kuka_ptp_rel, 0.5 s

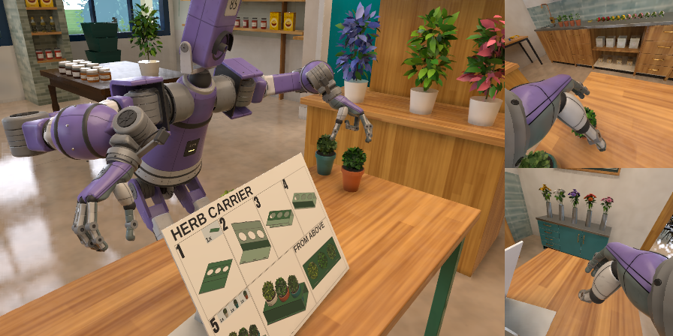R joints 127 86 -86 117 43 -96 118, 495 -493 201, 45 -9 -89, 7 -99 13, 39, tips 15 20 124, 21 74 125, 4 74 125, -13 75 121. L joints 101 86 -54 135 63 -82 100, 466 312 194, 26 -31 -91, -72 -70 3, 96, tips 15 10 124, 24 -103 125, 6 -104 126, -10 -40 66. Torso joints 360. Base. Camera 1073 -724 588, -65 64 -40, 70 71 1

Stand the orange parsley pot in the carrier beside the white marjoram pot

R: PTP_REL {A1 0.18, A2 -0.03, A3 0.15, A4 -0.01, A5 0.10, A6 -0.17, A7 -0.15}
R: GRIP(39.4)
L: PTP_REL {A1 2.94, A2 10.48, A3 -7.64, A4 0.83, A5 -1.42, A6 6.94, A7 -1.19}
SET_torso({t1 -1.4})
